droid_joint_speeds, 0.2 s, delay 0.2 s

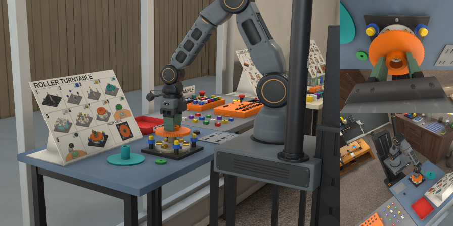R joints -10 20 125 0 36 1, 418 64 95, 0 0 -100, 16 -99 0, 46. Torso joints 490. Base. Camera -470 1409 496, 54 -81 -22, -83 -56 0

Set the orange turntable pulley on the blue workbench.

[-0.48, -0.09, -0.04, 0.00, 0.13, 0.02, 0.61, 0.000, 0.000, 0.000, 0.00]
